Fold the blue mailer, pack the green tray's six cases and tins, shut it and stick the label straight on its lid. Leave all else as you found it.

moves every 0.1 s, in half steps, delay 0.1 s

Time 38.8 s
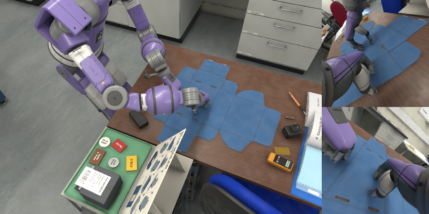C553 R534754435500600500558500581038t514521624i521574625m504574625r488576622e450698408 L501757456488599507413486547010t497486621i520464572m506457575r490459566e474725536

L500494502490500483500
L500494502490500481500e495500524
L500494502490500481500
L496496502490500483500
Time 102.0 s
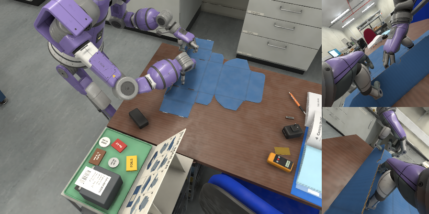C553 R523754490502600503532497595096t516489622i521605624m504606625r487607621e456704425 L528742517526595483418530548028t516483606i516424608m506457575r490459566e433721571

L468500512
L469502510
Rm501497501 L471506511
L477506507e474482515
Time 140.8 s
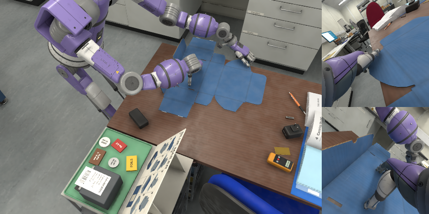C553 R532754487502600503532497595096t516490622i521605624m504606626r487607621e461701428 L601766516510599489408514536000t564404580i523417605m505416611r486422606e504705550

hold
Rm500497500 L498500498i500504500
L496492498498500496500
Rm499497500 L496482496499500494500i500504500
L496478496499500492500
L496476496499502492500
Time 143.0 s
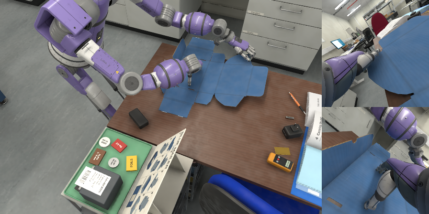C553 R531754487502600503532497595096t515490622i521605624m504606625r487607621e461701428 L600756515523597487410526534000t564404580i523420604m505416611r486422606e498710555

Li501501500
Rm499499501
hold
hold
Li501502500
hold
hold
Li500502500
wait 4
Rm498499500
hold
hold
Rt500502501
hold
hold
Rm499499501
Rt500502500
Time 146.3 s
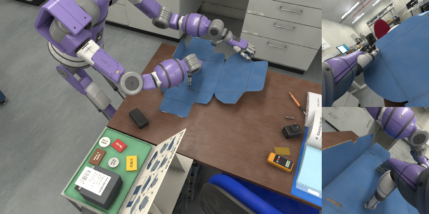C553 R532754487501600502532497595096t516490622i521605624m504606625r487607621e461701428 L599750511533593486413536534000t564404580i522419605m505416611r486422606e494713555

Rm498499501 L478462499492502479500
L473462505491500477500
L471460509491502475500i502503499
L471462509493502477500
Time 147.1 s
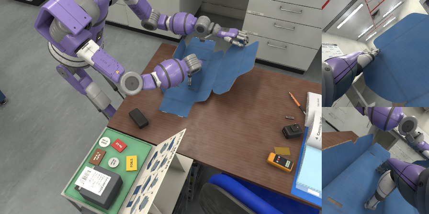C553 R531754487502600503532497595096t515490622i521605624m504606625r487607621e461701428 L590732513561575476430566527000t564404580i524419604m505416611r486422606e476720562

hold
L498504498
hold
hold
Li500504500
hold
Rt501502501
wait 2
Rt501502500m499500500
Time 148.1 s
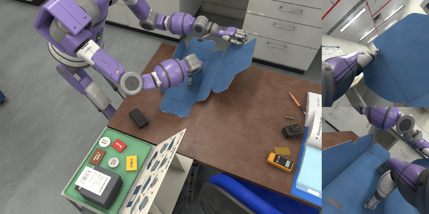C553 R531754487502600502532497595096t516490622i521605624m504606625r487607621e461701428 L590731514562575475431567527000t564404580i523420605m505416611r486422606e476720562

hold
hold
hold
hold
hold
Li501504499
hold
hold
hold
Li500503499
Rm499499501
hold
hold
hold
Li500503500
hold
hold
hold
Li501503500
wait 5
L484494502497500488500
Rm498499501 L469482506493500477500
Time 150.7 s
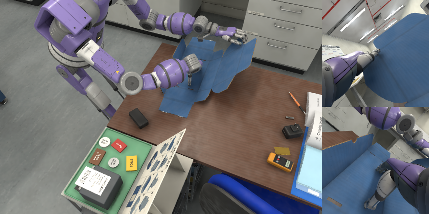C553 R532754487502600502532497595096t516490622i521605624m504607625r487607621e461701428 L590731514562574475431567527000t564404580i523419605m505416611r486422606e475721563

L461478509491500473500
L460478511491502473500
L460480513489502473500
L462484516491500473500i500504499
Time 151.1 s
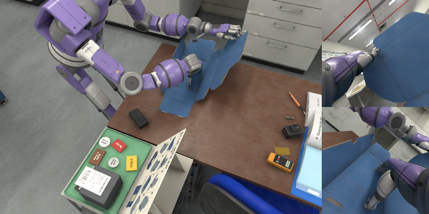C553 R531754487502600503532497595096t516490622i521605624m504607625r487607621e461701428 L584726516573561471443579522000t564404580i523419605m505416611r486422606e467723564

L475492509494500481500
L492500503
hold
hold
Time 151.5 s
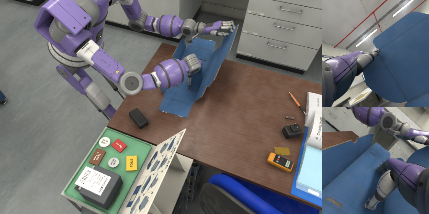C553 R531754487502600503532497595096t516490622i521605624m504607625r487607621e461701428 L579722518580550468453587518000t564404580i523420605m505416611r486422606e461723566

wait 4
Rm499498500
hold
hold
Li501502500
hold
Rm499498501
hold
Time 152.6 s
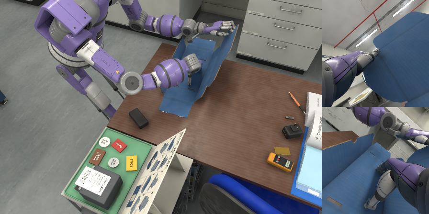C553 R532754487501600502532497595096t516490622i521605624m504607625r487607621e461701429 L579722518581550468453587518000t564404580i524420605m505416611r486422606e461723566

hold
Li500502500
hold
L505508495502500504500
L522518488506500515500i499503500
L536528482511500525500
L543534479515500530500
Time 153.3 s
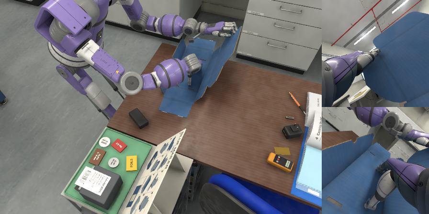C553 R532754487502600502532497595096t516490622i521605624m504607625r487607621e461701429 L583725516575558470445581521000t564404580i523419605m505416611r486422606e466723565

L541538481514500532500
Rm499498502 L538540482512502532500
L536542482512502532500i501504499
L536546484514500532500
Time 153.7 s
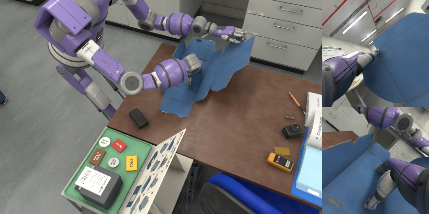C553 R532754487502600503532497595096t516490622i521605624m504606626r487607621e461701428 L591732513560576476429565528000t564404580i522419605m505416611r486422606e478720562

Rm499498501 L534546484514500532500
L530544485513502530500
L528542487511502527500i501503500
L525540489509500523500
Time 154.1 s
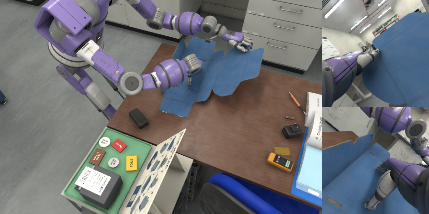C553 R532754487502600503532497595096t516490622i521605624m504606626r487607621e461701428 L596740511544588482418548532000t564404580i523421604m505416611r486422606e486717559

Rm499498500 L523534489508500517500i501501500
L513520491
Li500499500
L502502500i500498500
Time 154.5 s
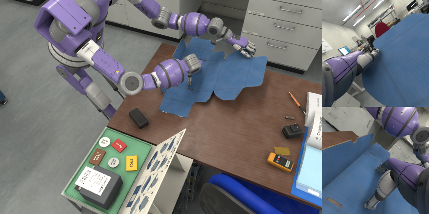C553 R532754487502600502532497595096t516490622i521605624m504606625r487607621e461701428 L599746509535593486414538534000t564404580i524422605m505416611r486422606e493713555

Li499498500
hold
L502500500500500502500
hold
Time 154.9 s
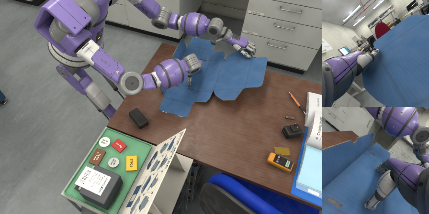C553 R532754487502600502532497595096t516490622i521605624m504606625r487607621e461701429 L599746509535592486414538534000t564404580i523420605m505416611r486422606e493713555

hold
L500502500
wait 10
R498490498500506502500 L508498497502500500500
R498472496500512502500 L515496496502500502500
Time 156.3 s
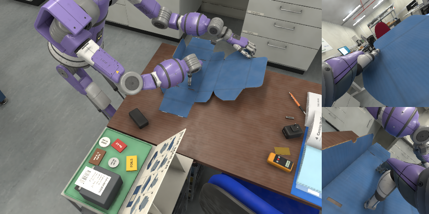C553 R532754487502600502532497595096t516490622i521605624m504606625r487607621e461701429 L599746509535593486414538534000t564404580i523420605m505416611r486422606e494713555

R497466490500522500500t500498501m500499501e490496467 L515492494502500504500
R490474481500532500500t499496501m501501500 L511488495502500504500
R481484472500538500500 L508486499502500504500
R478488463500538500500 L506484501502500504500
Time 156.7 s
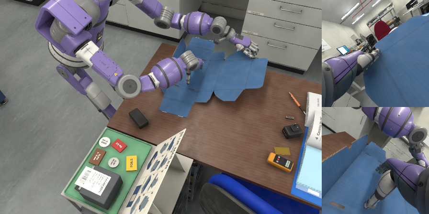C553 R530749484501600502546498589096t516489623i521605624m503605626r487607621e459701423 L602745508532594487413535534000t564404580i523420605m505416611r486422606e497711553

R471494454500538500500m500501499 L504484500502500504500
R470496448500538500500 L502484500
R468496446500538502500 L502482500502500502500
R470496448500538502500 L502484502502500504500
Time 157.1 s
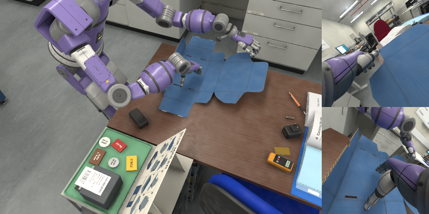C553 R524747474502600501571498570096t515488623i521605624m504606625r487607621e446704412 L603741509530595488412532535000t564404580i523420605m505416611r486422606e499709553

R473496455500538500500 L502484502
R475496459500540500500 L500484502
R478498463500538500500 L498482502
R482498464500538500500 L496484504502500502500
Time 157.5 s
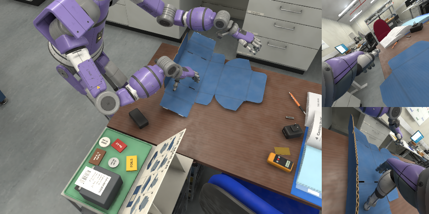C553 R519746466502600501586498551096t515488623i521605624m504606625r487607621e438707409 L603738509528595488412531535000t564404580i523420605m505416611r486422606e500709553

R484500464500538500500 L493486505
R484500464498538502500 L494486503
R484500464498538502500 L492486503
R482502464500538500500 L490486503500500502500
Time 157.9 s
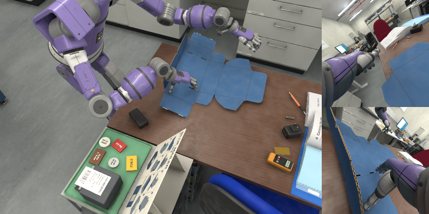C553 R516746458502600501597498526096t515488623i521605624m504606625r487607621e431710408 L602734510528595489411530535000t564404580i523420605m505416611r486422606e500708555

R482504464500538500500 L490488503
R482506466500538500500 L489488505502500502500
R486504468498538500500e481508506 L489488505
R486504468498538500500 L487488505
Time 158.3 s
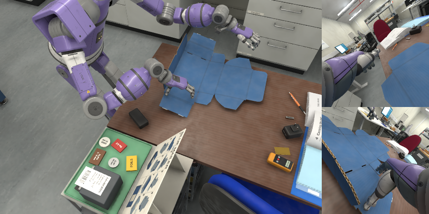C553 R512746450502600501600498498096t515488623i521605624m504606625r487607621e425713409 L599732510527596489411529535000t564404580i523420605m505416611r486422606e500708556

R486504466498538500500 L487490505
R487506470500536500500 L489492505500500502500
R492504481500524500500 L494494503
hold
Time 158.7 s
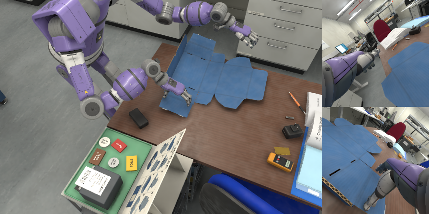C553 R509747444502600500596498471096t515488623i521605624m504606625r487607621e421714411 L597729511526596490411528535000t564404580i523420605m505416611r486422606e499709558

hold
hold
R500512500
R500522502
R498528502500502500500
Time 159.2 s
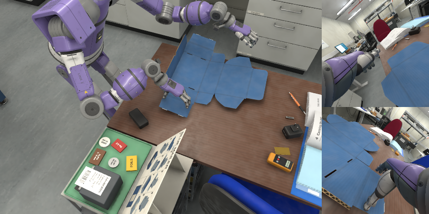C553 R509749443502600499595498468096t515488623i521605624m504606625r487607621e420715412 L597729511526596490411528535000t564404580i523420605m505416611r486422606e499709558

R498528500
R498530500500502500500
R500526500
R500516500
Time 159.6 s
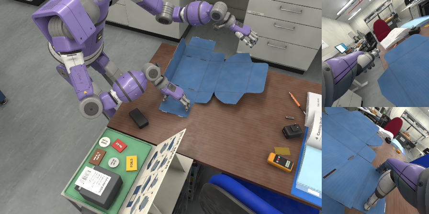C553 R508754443502600499594498466096t515488623i521605624m504606625r487607621e419716413 L597729511526596490411528535000t564404580i523420605m505416611r486422606e499709558

hold
Rm500501501
hold
Lt519518505
Rt501502501 Lt520523507
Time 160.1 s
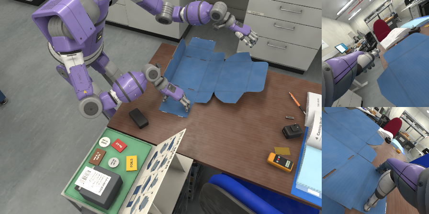C553 R509755443503600499594497466096t515487623i521605624m504605625r487607621e419717414 L596729511526596490411528535000t564404580i523420605m505416611r486422606e499709558

Rm501502501 Lt519524507
Lt515527506
Lt515528503
Lt514528501
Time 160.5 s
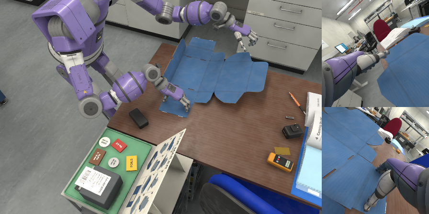C553 R509754443503600499594496466096t515487623i521605624m504605625r487607621e419717414 L596729511526596490411528535000t586430588i523420605m505416611r486422606e499709558

Rt500502501 Lt511528500
Rm500503500 Lt505528502
Rt501503501 Lt500527504
Lt497525504
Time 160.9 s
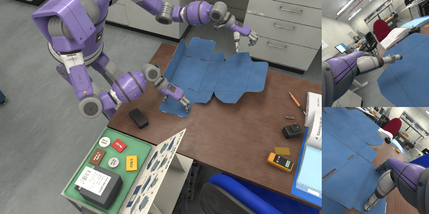C553 R509754443504600499594496466096t515487623i521605624m504605626r487607621e419717414 L596729511526596490411528535032t601465590i523420605m505416611r486422606e499709558

Lt495527502
Lt496528499
R500512500m500503500 Lt496528495
Lt495521497
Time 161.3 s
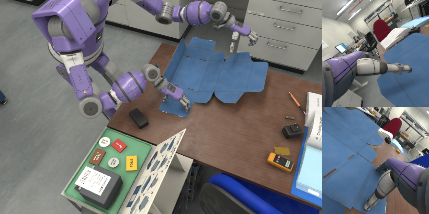C553 R509754443503600499594496466096t515487623i521605624m504606625r487607621e419717414 L596729511526596490411528535065t596497594i523420605m505416611r486422606e499709558

Rt501503501 Lt492514501
Rm501504500 Lt492507504
Lt489505508
Lt486504509
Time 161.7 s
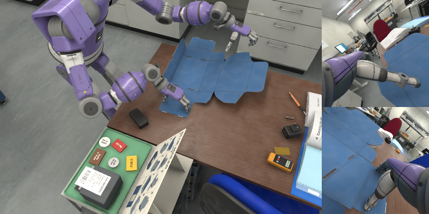C553 R509754443503600499594496466096t515487623i521605624m504606625r487607621e419717414 L596729511526596490411528535086t589519593i523420605m505416611r486422606e499709558

Lt495504502
Lt487508504
Rt501504501 Lt489505505
Lt487503506
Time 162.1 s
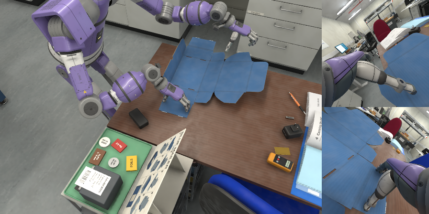C553 R509755443503600499594496466096t515487623i521605624m504607625r487607621e419717414 L596729511526596490411528535092t574524602i523420605m505416611r486422606e499709558

Lt486503506
Rm500502500 Lt488505503
Lt491503503
Rt501505502m500501500 Lt487503503
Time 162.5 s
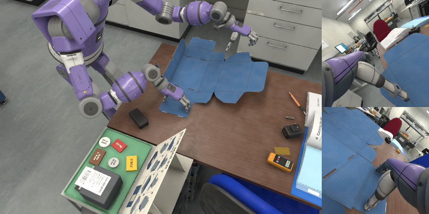C553 R509755443503600499594497466096t515487623i521605624m504608625r487607621e419717414 L596729511526596490411528535093t560525610i523420605m505416611r486422606e499709558

Rt502505502 Lt486502503
Rt502506502 Lt486503502
Lt484501503
Lt482500503
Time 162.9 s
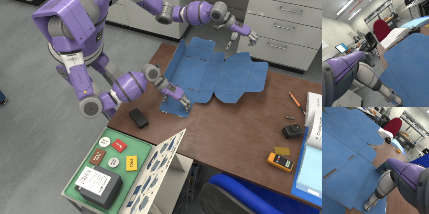C553 R509755443503600499594497466096t515488623i521605624m504608625r487607621e419717414 L596729511526596490411528535095t543528614i523420605m505416611r486422606e499709558

Rm501500500 Lt482500502
Rm500499500 L502502498t484502500
L509508491505500511500t488501499
R500514498m500499501 L518516484510500521500
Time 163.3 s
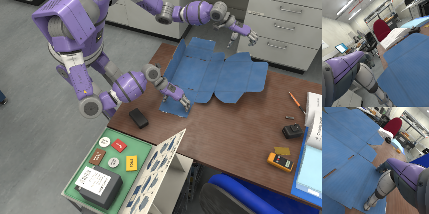C553 R509755443503600499594497466096t515488623i521605624m504608625r487607621e419717414 L597729511525596490410527535092t521525618i523420605m505416611r486422606e500708557

L524522481511500527500
Rm500499501 L524526481511500527500
Rt502507502m500499501 L526530483511500527500
L528536483511500527500
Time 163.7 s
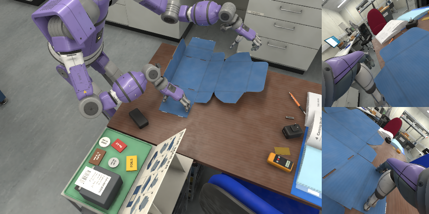C553 R509755443503600499594497466096t515487623i521605624m504607625r487607621e419717414 L600733508509600496407509537093t516526617i523420605m505416611r486422606e508702550

R500516498 L528540487509500523500t500500501
L523544491508500517500
Rt502508502m500499501 L506546501505500509500
R498518500t502509502 L487544507t500505497
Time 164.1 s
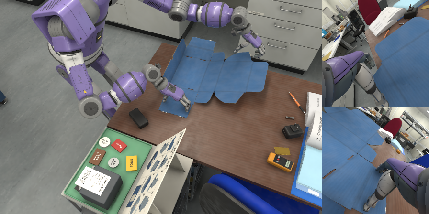C553 R509755443503600499594496466096t515487623i521605624m504607625r487607621e419717414 L604741506492600503407491537089t516522619i523420605m505416611r486422606e517690538

R498518500 L468534512t500503498
Rt502510503 L460520513
R500518498t502511503m500499502 L471510509
Rt502510503m500498502 Lt500500501
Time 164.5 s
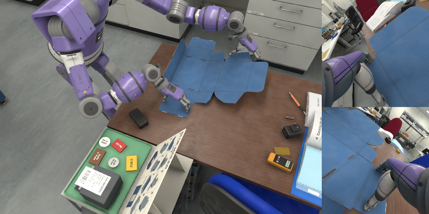C553 R509755443503600499594496466096t515487623i521605624m504607625r487607621e419717414 L598748508491600504408490537094t516526617i523420605m505416611r486422606e511698543

Rt502509502 Lt500499501
Rt501508502 Lt500501500
Rt501507502
Rt501507502 L502502500
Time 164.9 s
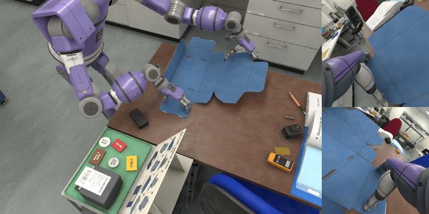C553 R509755443504600499594496466096t515487622i521605624m504606626r487607621e419717414 L597748508491599504408490537090t517523619i523420605m505416611r486422606e511698544

Rt501506501
Rt501505501m500500501
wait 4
Rm499500500
Rt501505501
hold
L496486500498500498500
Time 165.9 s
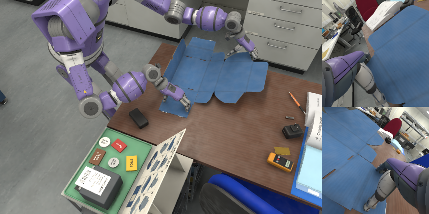C553 R509755443503600499594496467096t515487622i521605624m504606625r487607621e419717414 L597748509491599504408490537092t516525618i523420605m505416611r486422606e511698544

Rm500500501 L488464503497500492500
L481452506495500487500
L477448509493500487500
L473450509493500489500
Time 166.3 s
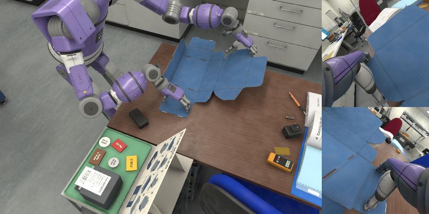C553 R509755443503600499594497467096t515487622i521605624m504607625r487607621e419717414 L594739510499600501407498537093t516525618i523420605m505416611r486422606e507703550

L471450511495500487500
L469454510495500487500
L466458512495500487500
L464464514493500491500
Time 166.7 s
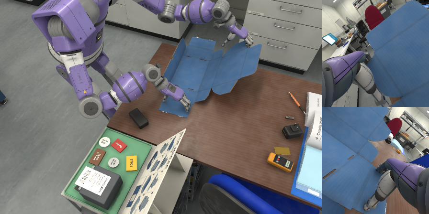C553 R509755443503600499594497467096t515487622i521605624m504607625r487607621e419717414 L587729512508600497407509537093t516525618i523420605m505416611r486422606e500707558

L462464516491500493500
L462466516488500497500
L460470515488500501500
L458474517489500505500
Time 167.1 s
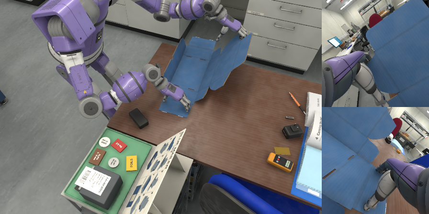C553 R509755443503600499594497467096t515487622i521605624m504607625r487607621e419717414 L579722515512599489408515536093t516525618i523419605m505416611r486422606e494709565

L455476519491500507500
L455478519493502509500
L457482519493502509500
L455484519491500509500
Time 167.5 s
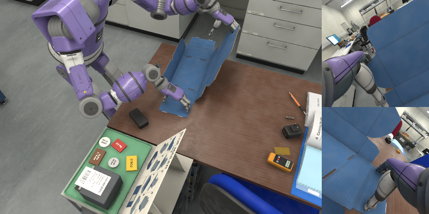C553 R509755443503600499594497467096t515487622i521605624m504607625r487607621e419717414 L569717519507598484407512535093t516526617i523419605m505416611r486422606e490710571

Rm500499502 L451486520491500507500
L449488520493500507500
L452490518493502509500
L464494512
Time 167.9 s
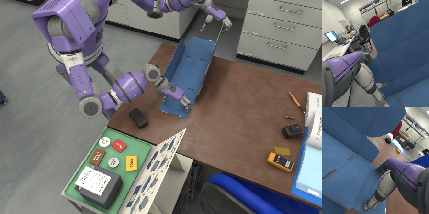C553 R509754443504600499594496467096t515487622i521605624m504606626r487607621e419717414 L560714522503598479407510535093t516526617i523419605m505416611r486422606e485711575

L485498504
L498500500500500502500
hold
Rm500499500
